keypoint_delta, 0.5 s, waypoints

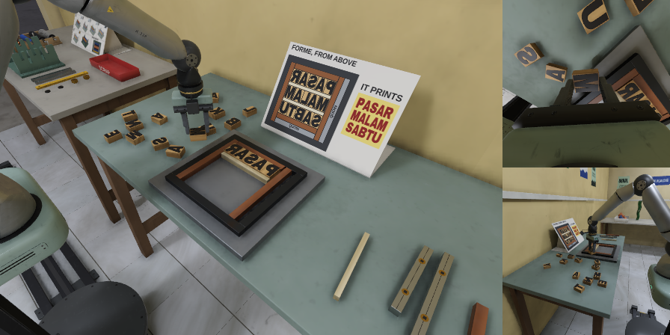R -170 496 754, 0 100 0, 99 0 14, 49. Base. Camera 587, -1 66 75, 100 1 0

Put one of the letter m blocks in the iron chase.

R561505420526500471475500530 B500499500
